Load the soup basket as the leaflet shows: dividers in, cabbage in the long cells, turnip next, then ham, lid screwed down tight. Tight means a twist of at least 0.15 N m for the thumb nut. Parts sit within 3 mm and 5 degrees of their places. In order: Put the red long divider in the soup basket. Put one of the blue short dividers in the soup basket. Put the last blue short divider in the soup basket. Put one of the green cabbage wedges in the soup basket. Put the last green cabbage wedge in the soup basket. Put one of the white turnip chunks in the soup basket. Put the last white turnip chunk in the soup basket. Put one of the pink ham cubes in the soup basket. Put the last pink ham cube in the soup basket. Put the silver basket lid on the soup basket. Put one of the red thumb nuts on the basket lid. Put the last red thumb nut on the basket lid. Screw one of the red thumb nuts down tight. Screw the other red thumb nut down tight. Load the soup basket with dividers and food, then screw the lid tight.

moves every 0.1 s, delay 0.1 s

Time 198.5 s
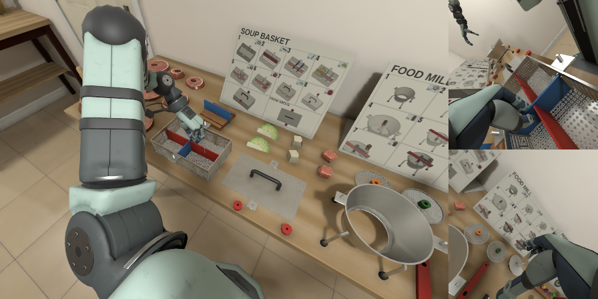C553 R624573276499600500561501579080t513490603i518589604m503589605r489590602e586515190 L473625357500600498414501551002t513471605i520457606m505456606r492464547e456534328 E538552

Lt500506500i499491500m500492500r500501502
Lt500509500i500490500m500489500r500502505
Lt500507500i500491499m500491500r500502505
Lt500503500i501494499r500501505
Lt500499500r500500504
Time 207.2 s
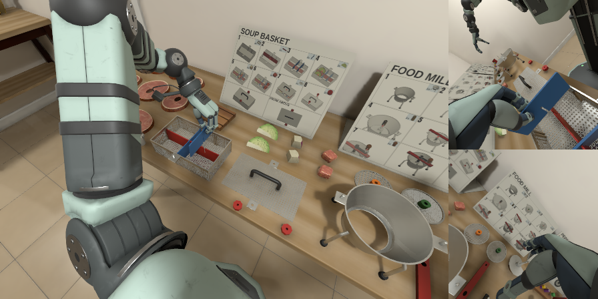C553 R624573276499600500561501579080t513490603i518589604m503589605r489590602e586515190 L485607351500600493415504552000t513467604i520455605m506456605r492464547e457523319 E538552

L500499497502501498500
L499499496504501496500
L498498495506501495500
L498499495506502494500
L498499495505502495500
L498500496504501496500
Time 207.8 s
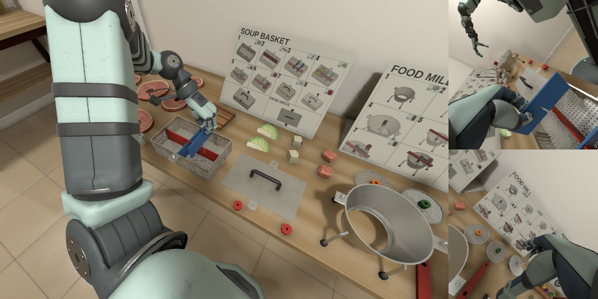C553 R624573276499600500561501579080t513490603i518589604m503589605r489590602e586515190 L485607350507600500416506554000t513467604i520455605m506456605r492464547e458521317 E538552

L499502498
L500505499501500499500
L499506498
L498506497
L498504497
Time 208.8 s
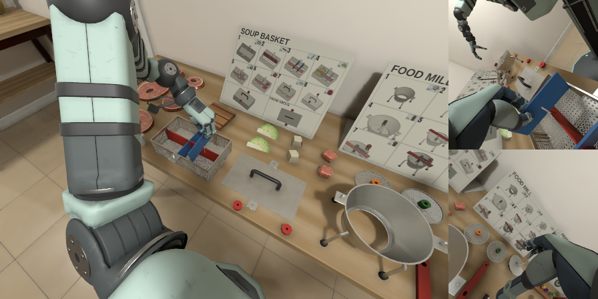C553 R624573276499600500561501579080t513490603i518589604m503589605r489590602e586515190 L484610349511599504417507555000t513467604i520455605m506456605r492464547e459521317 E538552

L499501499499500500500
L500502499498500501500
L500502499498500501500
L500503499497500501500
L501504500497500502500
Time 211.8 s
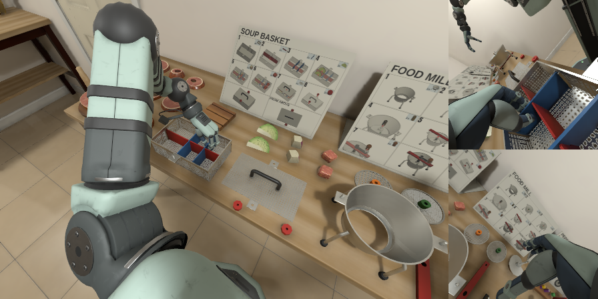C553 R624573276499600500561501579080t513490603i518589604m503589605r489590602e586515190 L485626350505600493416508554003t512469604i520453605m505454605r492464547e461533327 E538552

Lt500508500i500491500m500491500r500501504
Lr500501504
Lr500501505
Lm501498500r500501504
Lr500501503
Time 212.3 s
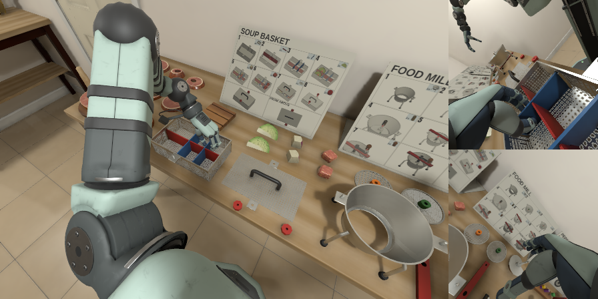C553 R624573276499600500561501579080t513490603i518589604m503589605r489590602e586515190 L485626350505600493416508554020t512477604i520444605m505445605r492466553e461533327 E538552

Lr500500502
L500497500
L500486500
L501473499
L506463499
L514462501
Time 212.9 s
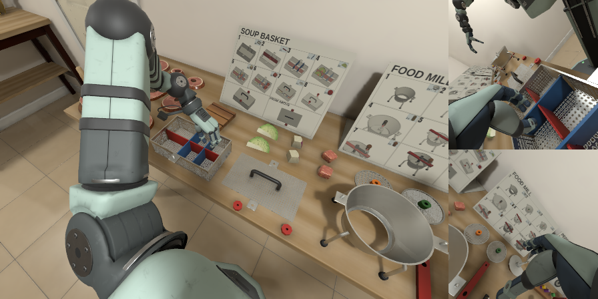C553 R624573276499600500561501579080t513490603i518589604m503589605r489590602e586515190 L486620350505600493416508554021t512478604i520444605m506443605r492466555e460530325 E538552

L531474504503497501500
L546488506505494501500
L554496506506494500500
L554500506506494500500
L553501506506494500500
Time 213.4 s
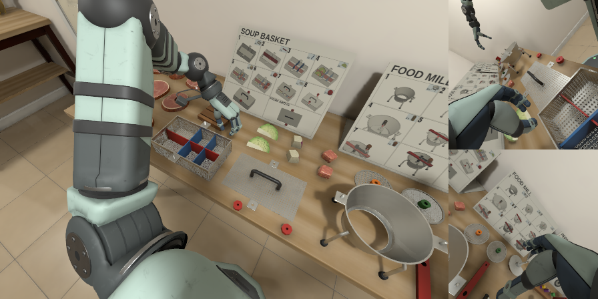C553 R624573276499600500561501579080t513490603i518589604m503589605r489590602e586515190 L504609353505600499413504549021t512478604i520444605m506443605r492466555e466524319 E538552

L551504506506494500500
L542515505505495500500
L531527504503496500500
L516532502
L505529501
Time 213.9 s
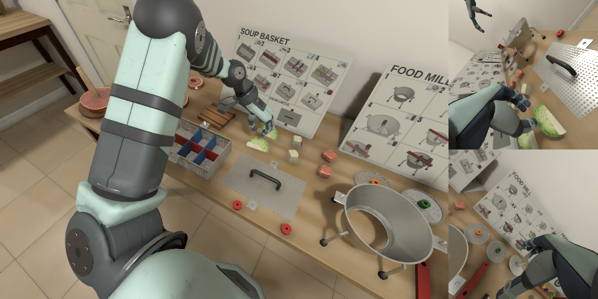C553 R623573276499600500561501579080t513490603i518589604m503589605r489590602e586515190 L528616357503600508409499541021t512478604i520444605m506443605r492466555e481528319 E538552

L499517499501500499500
L498505499
hold
hold
hold
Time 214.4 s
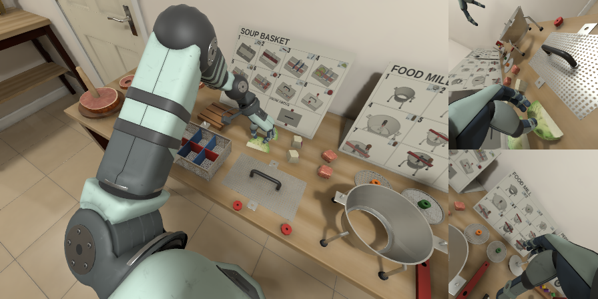C553 R623573276499600500561501579080t513490603i518589604m503589605r489590602e586515190 L530624357504600509409500540021t512478604i520444605m506443605r492466555e483532321 E538552

hold
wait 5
L499500499
hold
hold
hold
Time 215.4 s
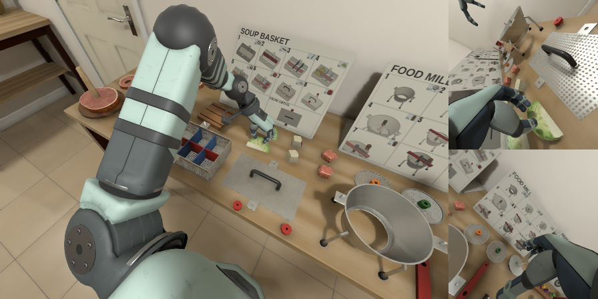C553 R623573276499600500561501579080t513490603i518589604m503589605r489590602e586515190 L529624357504600509409500540021t512478604i520444605m506443605r492466555e483532321 E538552

Lt500501501i500498501m500501500
Lt500508502i499490503m499507495
Lt500519502i497479502m499516481
Lt501527499i496474498m499517469
Lt501524497i496479496m499511467
Lm500505480
Lt500507498i496495498
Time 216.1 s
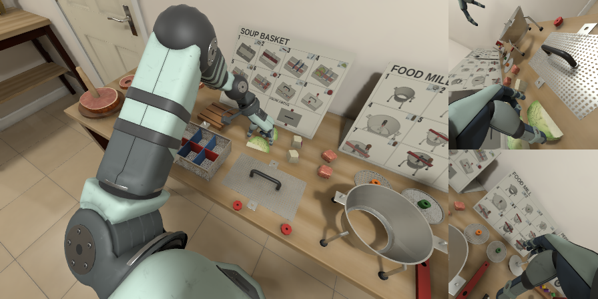C553 R623573276499600500561501579080t513490603i518589604m503589605r489590602e586515190 L529624357504600509409500540051t513503605i517416606m504463574r492466555e483532321 E538552

Li497498499m501500495
hold
hold
hold
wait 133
L499511499
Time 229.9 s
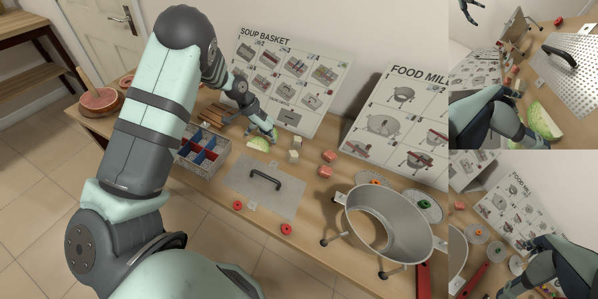C553 R623573276499600500561501579080t513490603i518589604m503589605r489590602e586515190 L529624357504600509409500540060t513510603i513411604m505464562r492466555e483532321 E538552

L499523499
L498527500
L498523500
L498514500
hold
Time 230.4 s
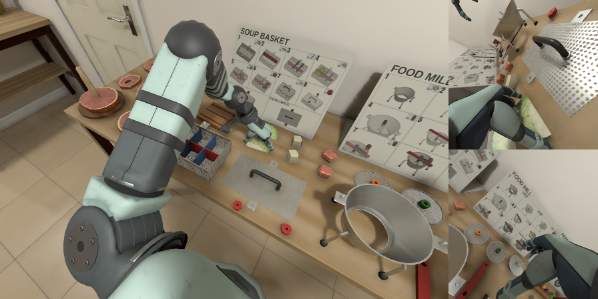C553 R623573276499600500561501579080t513490603i518589604m503589605r489590602e586515190 L529634357504600509409500540060t513510603i513411604m505464562r492466555e485538325 E538552

hold
hold
hold
hold
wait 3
Lt500492502i500509502
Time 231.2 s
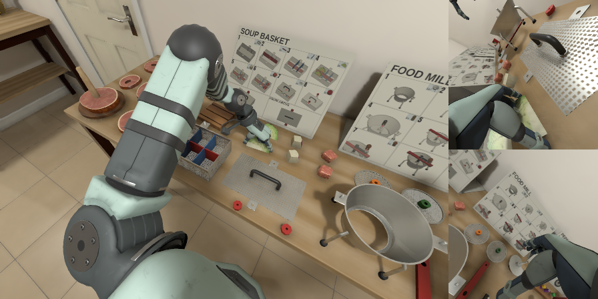C553 R623573276499600500561501579080t513490603i518589604m503589605r489590602e586515190 L529635357504600509409500540060t513510603i513411604m505463562r492466555e485539325 E538552

Lt500490502i500511502
hold
Lt500494502i500506502
Lt500490502i500510502m500500498r500500498
Lt501485503i501515503m500500497
L499492499r500500497
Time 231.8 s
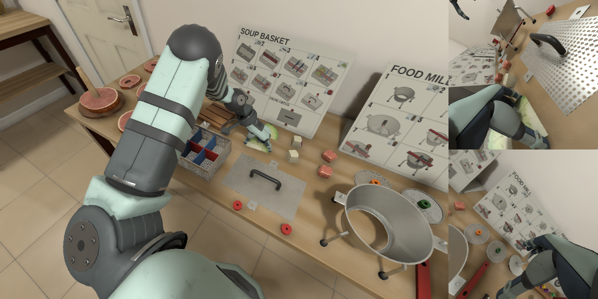C553 R623573276499600500561501579080t513490603i518589604m503589605r489590602e586515190 L529635357504600509409500540055t512508604i512415605m505463562r492466555e485539325 E538552

L499478499m500500497
L499464499t500486502i500514502r500500498
L497455499m500500497r500500498
L487456501500501500500r500500498
L499502499500500500500t500511498i500490498m500500505r500500504
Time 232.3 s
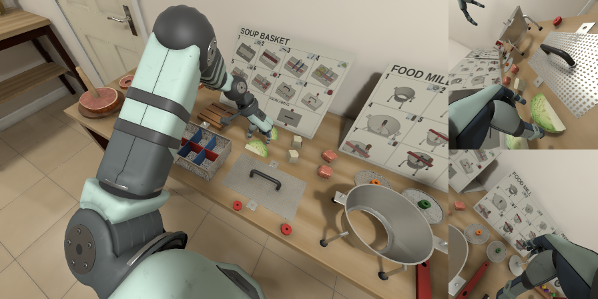C553 R623573276499600500561501579080t513490603i518589604m503589605r489590602e586515190 L529622357504600509409500540034t513493607i513430607m505463557r492466551e482531321 E538552

Lt500508498i500493498
Lt500504498i500496498
Li500502499
L499498498t500497500i500505500
Lt500495500i500506500
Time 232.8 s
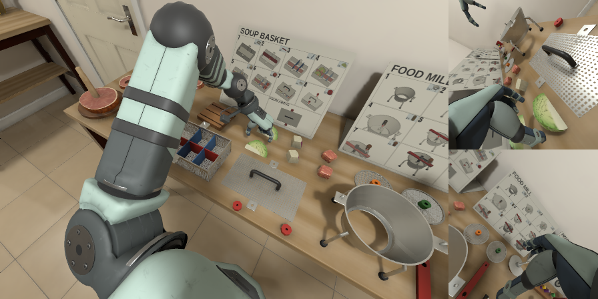C553 R623574276499600499561501579080t513490603i518589604m503589605r489590602e585515190 L528623357503600509408499540042t513499604i513424605m505463562r492466555e482531321 E538552

Lt500495500i500506500
Lt500499500i500501500
L499499499t500504500i500492500
L499496499t500508500i500488500
L499495498t500510500i500487500
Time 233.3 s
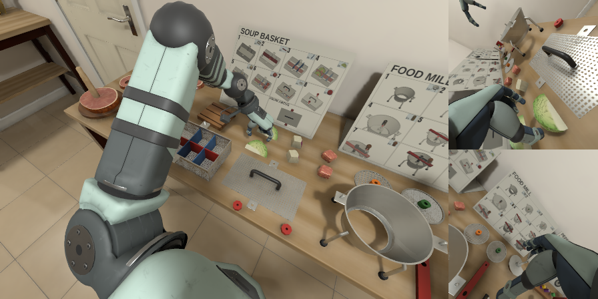C553 R624573276499600500561501579080t513490603i518589604m503589605r489590602e586515190 L529622357504600509408500540037t513496605i513428605m505463562r492466555e482531321 E538552

Lt500511499i500489499
Lt500508498i500493498
Lt500505499
hold
hold
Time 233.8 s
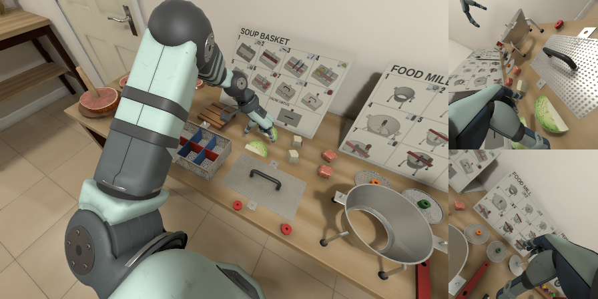C553 R623573276499600500561501579080t513490603i518589604m503589605r489590602e586515190 L529621357504600509409500540058t513510603i513414605m505463562r492466555e482530321 E538552

hold
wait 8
L498502495500505500500
L496505490500509500500
L496505489500510500500
L497504490500509500500
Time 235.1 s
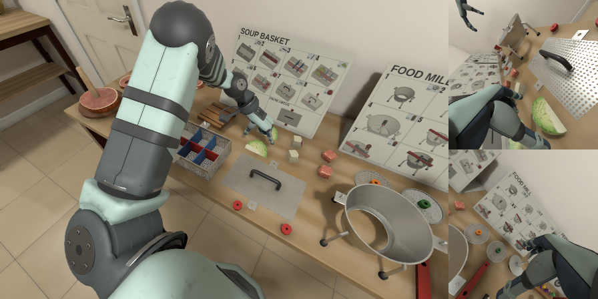C553 R623573276499600500561501579080t513490603i518589604m503589605r489590602e586515190 L528623355504600509411500546059t513511603i513414605m505463562r492466555e483531321 E538552

L498502494500506500500
hold
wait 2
L499500499
hold
hold
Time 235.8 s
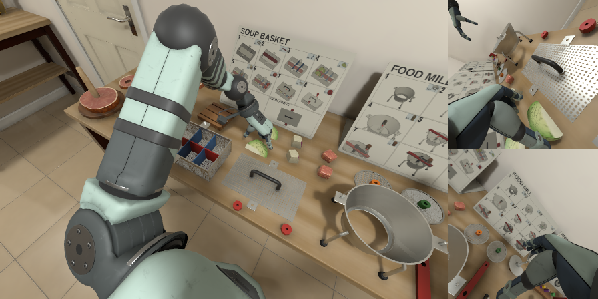C553 R623573276499600500561501579080t513490603i518589604m503589605r489590602e586515190 L527624352505600508416500554059t513511603i513414605m505463562r492466555e484532321 E538552

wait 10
L499511500
L498523500
L499528500
L499524500
L499514499
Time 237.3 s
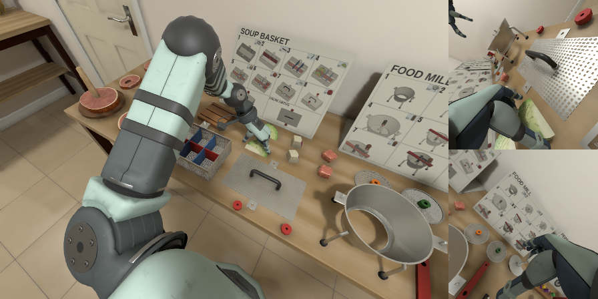C553 R624573276499600500561501579080t513490603i518589604m503589605r489590602e586515190 L527632353505600508416500554059t513511603i513414605m505463562r492466555e485537324 E538552

hold
L499500498i500496499
hold
Li500496499
Lt500499500
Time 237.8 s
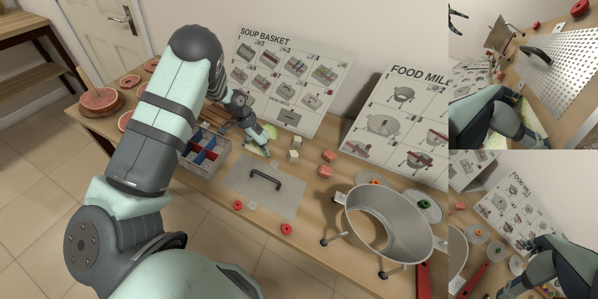C553 R623573276499600500561501579080t513490603i518589604m503589605r489590602e586515190 L527635353505600508416500554061t513511603i513411604m505463562r492466555e486539325 E538552

Li500501500
hold
Lt500499501
hold
Li500497499
hold
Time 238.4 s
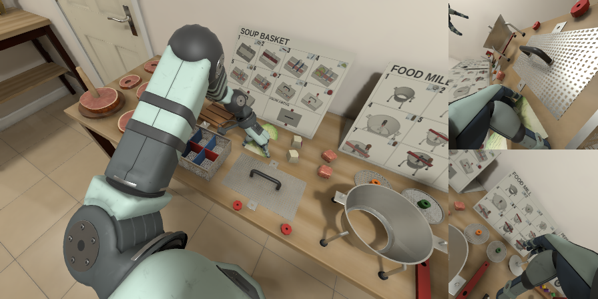C553 R623573276499600500561501579080t513490603i518589604m503589605r489590602e586515190 L527635352505600508416500554060t513511603i513413605m505463562r492466555e486539325 E538552

hold
Lt500499500i500498499
Li500499500
L500500500i501500500
L501500501
hold
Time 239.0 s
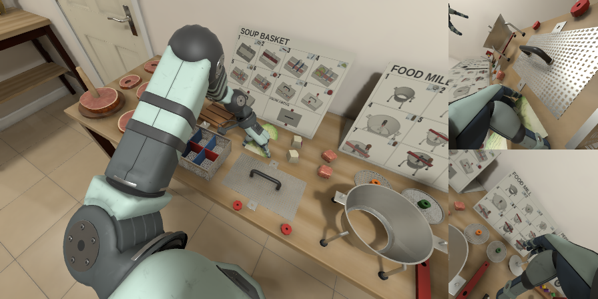C553 R623573276499600500561501579080t513490603i518589604m503589605r489590602e586515190 L527635353505600509416499554060t513510603i513411604m505463562r492466555e486539325 E538552

Lt501499499
Li499500500
Lt501498500
Lt500497501
Lt500500501
Li500501500
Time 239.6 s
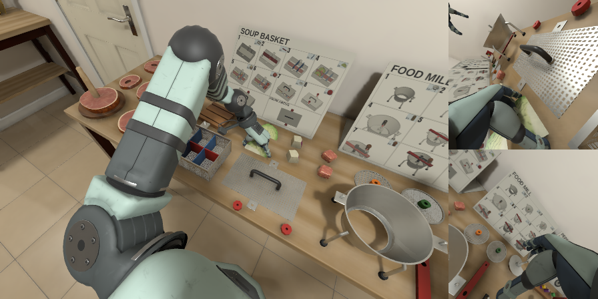C553 R623573276499600500561501579080t513490603i518589604m503589605r489590602e586515190 L528636353505600508416500554059t513509602i513410604m505463562r492466555e486540325 E538552

Lt499500500
Lt500496502i500505502
Lt499490502i500508502
Li500509501
Lt500496501i500504501
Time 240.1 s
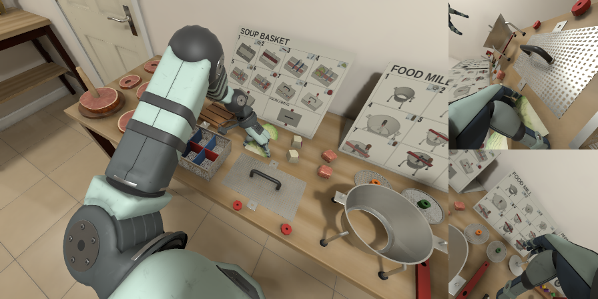C553 R623573276499600500561501579080t513490603i518589604m503589605r489590602e586515190 L528635353505600509416499554056t513508604i512414605m505463562r492466555e486539325 E538552

Lt501493502i500507502m500500499r500500499
Lt501488502i500512503m500500497r500500497
Lt501487502i501514503
L499490500t501487502m500500497r500500498
L499476500i501512502m500500497r500500498
